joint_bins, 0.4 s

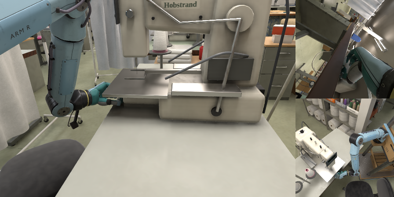R joints -25 66 29 108 -145 90 70, 801 291 16, 81 -56 -17, 57 82 0, 7, tips 17 30 106, 18 61 108, 6 44 68, -10 41 60, -22 40 54. Torso joints 555. Camera 436 -364 361, 54 73 -42, 80 -61 -3

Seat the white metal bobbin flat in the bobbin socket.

128 128 128 128 128 128 128 28 128 126 128 128 131 128 128 128 128 128 128 128 128 128 128 128
